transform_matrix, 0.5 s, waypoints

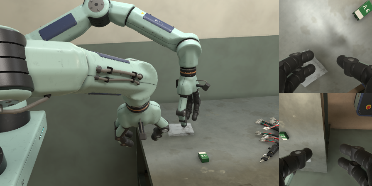R 519 -92 172, 11 58 -81, -99 10 -7, 53, tips 0 -38 177, 15 37 178, -15 37 178. L 728 181 98, 2 2 -100, -60 -80 -3, 44, tips 0 34 176, 15 -32 178, -15 -32 178. Camera 424 -954 606, 10 94 -32, 99 -11 -3
right matrix: -0.040 -0.993 0.111 0.519 -0.811 0.097 0.577 -0.092 -0.584 -0.067 -0.809 0.172; gripper: 0.053; thumb: 0.000 -0.038 0.177; index: 0.015 0.037 0.178; middle: -0.015 0.037 0.178
left matrix: 0.801 -0.599 0.018 0.728 -0.599 -0.800 0.024 0.181 0.000 -0.030 -1.000 0.098; gripper: 0.044; thumb: 0.000 0.034 0.176; index: 0.015 -0.032 0.178; middle: -0.015 -0.032 0.178

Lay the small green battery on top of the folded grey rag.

right matrix: -0.040 -0.993 0.111 0.519 -0.811 0.097 0.577 -0.092 -0.584 -0.066 -0.809 0.172; gripper: 0.052; index: 0.015 0.036 0.178
left matrix: 0.322 -0.947 0.023 0.742 -0.947 -0.322 0.006 0.087 0.002 -0.024 -1.000 0.099; index: 0.015 -0.033 0.178; middle: -0.015 -0.033 0.178
